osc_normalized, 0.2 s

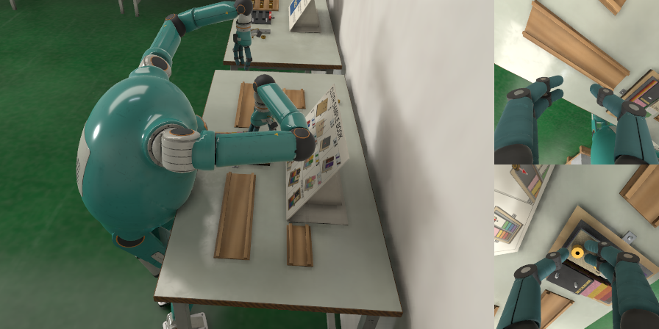R 394 7 914, -1 0 -100, -97 -25 1, 22, tips 0 -20 145, 12 20 146, -12 19 146. L 449 380 1043, 0 0 -100, 13 -99 0, 40, tips 0 29 145, 12 -28 146, -12 -28 146. Base. Camera -58 -1113 1813, 26 72 -64, 94 -33 1

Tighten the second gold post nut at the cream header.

[0.001, 0.002, -0.003, 0.000, 0.000, 0.614, 0.65, 0.000, 0.000, 0.000, 0.000, 0.000, 0.000, 0.000, 0.000, 0.000, 0.000, 0.000, 0.000, 0.000, 0.000, 0.000, 0.37, 0.000, 0.000, 0.000, 0.000, 0.000, 0.000, 0.000, 0.000, 0.000, 0.000, 0.000, 0.000]
